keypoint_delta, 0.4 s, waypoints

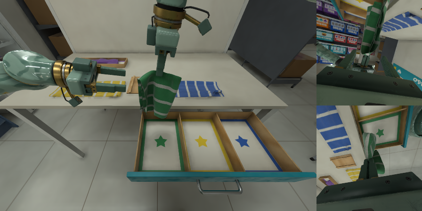R 4 166 314, -14 99 7, 1 7 -100, 3. L -113 181 287, 94 25 22, -22 -3 98, 74. Base. Head 0 46. Camera 1190, 0 72 70, 100 0 0

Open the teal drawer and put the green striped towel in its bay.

R500500500500500495500499504 L505502497497497508504491500 B500500500
